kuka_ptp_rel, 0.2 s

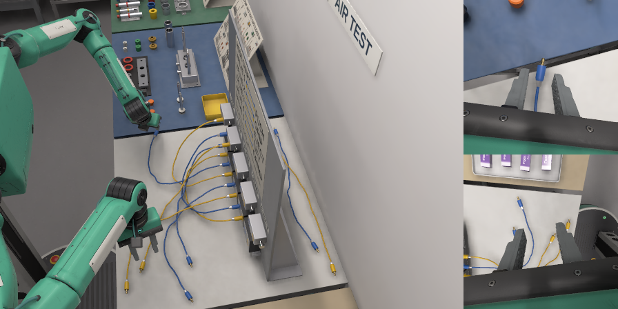R joints 102 71 -105 131 -97 91 -44, 433 -348 334, 5 -16 -99, -97 -25 -1, 40. L joints 62 56 -105 111 37 -82 137, 473 373 64, 20 43 -88, 91 -42 0, 32. Torso joints 829. Base. Camera 540 -935 1355, 13 64 -76, 98 -19 0

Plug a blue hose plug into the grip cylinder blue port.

L: PTP_REL {A1 -1.18, A2 -0.63, A3 -0.10, A4 -2.19, A5 -0.94, A6 1.79, A7 -0.58}
L: GRIP(28.6)
